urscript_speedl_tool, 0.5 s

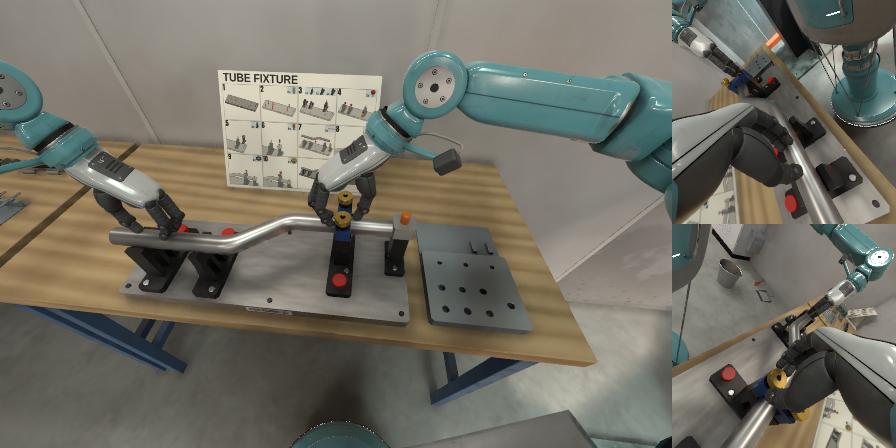R 13 309 296, 1 100 1, -99 1 -12, 32, tips 15 24 124, 22 71 125, 4 70 125. L -316 328 284, -17 99 1, -98 -17 2, 30, tips 15 -24 125, 24 -69 125, 7 -70 125. Base. Camera 1337, 0 74 67, 100 0 0

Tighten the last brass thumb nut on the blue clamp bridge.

speedl(in_tool([0.001, 0.001, 0.001, -0.01, -0.01, -2.02]), a=5) # right
rq_move(190) # right
set_thumb([0.000, 0.007, 0.000]) # right
set_index([-0.002, -0.010, 0.000]) # right
set_middle([0.000, -0.009, 0.000]) # right
speedl(in_tool([0.000, 0.000, 0.000, 0.00, 0.00, 0.00]), a=5) # left
rq_move(171) # left
set_thumb([0.000, 0.000, 0.000]) # left
set_index([0.000, 0.000, 0.000]) # left
set_middle([-0.002, 0.001, 0.002]) # left
set_base([0.000, 0.000, 0.000])
